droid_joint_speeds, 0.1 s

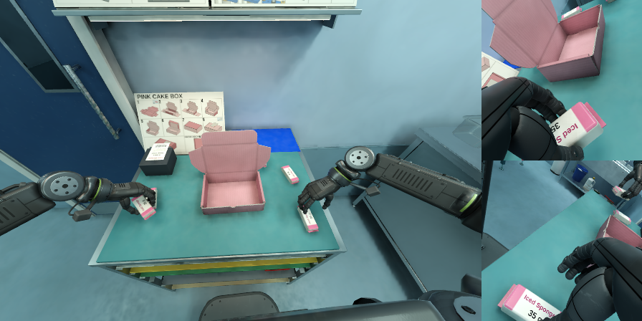R joints 48 75 -62 110 114 -74 -66, 362 -272 962, -17 -1 -98, -8 100 0, 58, tips 12 4 105, 18 75 106, 4 75 105, -10 75 102, -23 76 91. L joints 50 84 -65 117 105 -48 -28, 406 277 978, -12 -10 -99, -61 80 0, 31, tips 13 -17 105, 18 -61 105, 3 -61 105, -10 -60 102, -23 -58 92. Torso joints 780. Base. Head -5 46. Camera 132 -7 1451, 69 -6 -72, -9 -100 0

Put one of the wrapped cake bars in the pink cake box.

[0.00, 0.01, 0.00, 0.01, 0.00, 0.00, 0.00, 0.28, 0.000, 0.000, 0.000, 0.000, 0.000, 0.000, 0.000, 0.000, 0.000, 0.000, 0.000, 0.000, 0.000, 0.000, 0.000, 0.24, -0.74, -0.24, 0.34, -2.10, -0.21, 2.80, 0.79, 0.000, 0.000, 0.000, 0.000, 0.000, 0.000, 0.000, 0.000, 0.000, 0.000, 0.000, 0.000, 0.000, 0.000, 0.000, 0.000, 0.000, 0.000, 0.00, 0.00, 0.00]
